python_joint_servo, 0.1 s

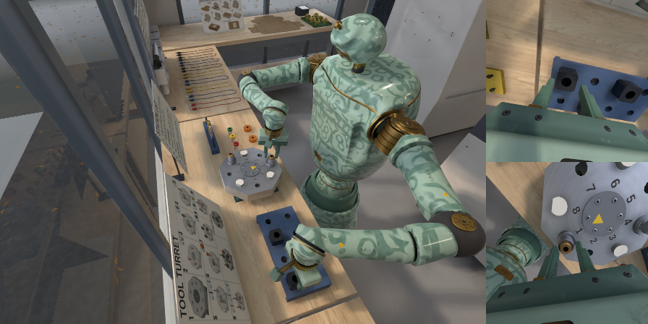R joints 93 15 -85 114 125 -119 69, 381 -7 929, 1 -1 -100, 94 -35 1, 33. L joints 109 73 -107 96 121 -97 52, 478 447 902, 0 0 -100, -1 -100 0, 48. Torso joints 269. Base. Camera 674 628 1621, -18 -66 -73, -96 29 -3
right.servo_j([1.627, 0.262, -1.480, 1.989, 2.174, -2.069, 1.198])
right.gripper.move(0.033)
left.servo_j([1.902, 1.269, -1.871, 1.684, 2.106, -1.687, 0.913])
left.gripper.move(0.048)
torso.move(0.269)
base.move(0.000, 0.000, 0.000)

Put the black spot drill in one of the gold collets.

right.servo_j([1.653, 0.328, -1.440, 2.007, 2.240, -2.109, 1.174])
left.servo_j([1.901, 1.267, -1.871, 1.683, 2.105, -1.685, 0.913])
